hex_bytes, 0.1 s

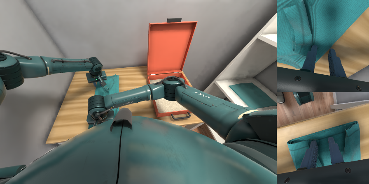R -187 507 162, -17 99 -2, -98 -17 -13, 25. L -293 500 446, -30 94 16, -87 -19 -46, 25. Base. Camera 533, 0 80 60, 100 0 0

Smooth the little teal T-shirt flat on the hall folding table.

800800800800800800C6F800800800800800800C54800800800
